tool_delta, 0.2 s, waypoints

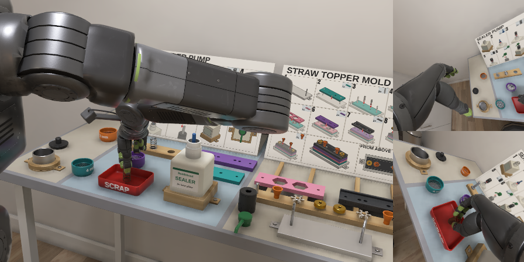R -155 464 926, 0 100 0, -24 0 97, 14, tips 15 30 124, 23 59 125, 7 59 125, -10 43 56, -22 42 51. L -312 45 1027, 0 100 0, -2 0 -100, 96, tips 15 12 123, 21 -106 124, 4 -106 125, -13 -107 122, -28 -104 102. Camera 516, 2 36 93, 100 -5 0

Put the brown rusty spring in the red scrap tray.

R500500503500500500486t500510498i500497499m500493497r500499500l500500500 L500500500500500500500
